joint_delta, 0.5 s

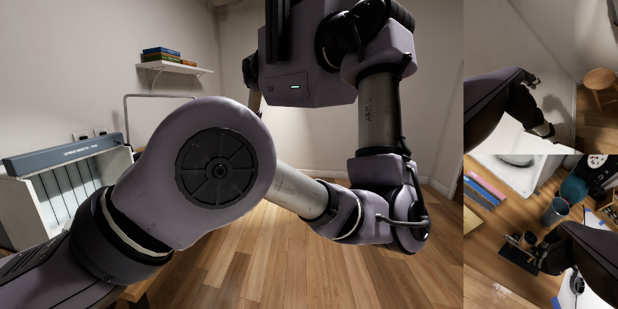R joints -25 40 114 22 -73 58, 313 -440 249, -24 25 -94, 73 -59 -34, 5, tips 14 38 124, 21 58 125, 5 58 125, -12 43 56, -28 40 51. L joints 17 23 110 23 -72 -1, 589 365 467, 29 3 -96, -95 16 -28, 96, tips 15 12 123, 26 -105 124, 5 -106 125, -16 -106 122, -40 -102 103. Torso joints 638. Base. Camera 468 512 664, -35 -89 -30, -92 39 -6

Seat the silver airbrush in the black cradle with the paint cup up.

R522485466498508480495t507538478i498478490m500481489r500500500l500500501 B500500500
